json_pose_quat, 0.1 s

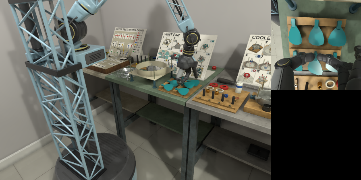R 415 -495 845, 1 14 -99, 100 -8 0, 4, tips 0 -16 158, 30 117 162, 0 12 160, -30 116 164. Camera -541 -923 1322, 68 58 -45, 61 -79 -8
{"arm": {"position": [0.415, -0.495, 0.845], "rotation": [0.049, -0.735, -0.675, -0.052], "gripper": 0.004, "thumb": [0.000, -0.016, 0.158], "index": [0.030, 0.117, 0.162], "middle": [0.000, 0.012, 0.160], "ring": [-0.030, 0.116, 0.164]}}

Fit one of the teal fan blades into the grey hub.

{"arm": {"position": [0.417, -0.488, 0.873], "rotation": [0.050, -0.734, -0.675, -0.052], "gripper": 0.000, "thumb": [0.000, -0.012, 0.156], "index": [0.030, 0.118, 0.162], "middle": [0.000, 0.007, 0.157]}}
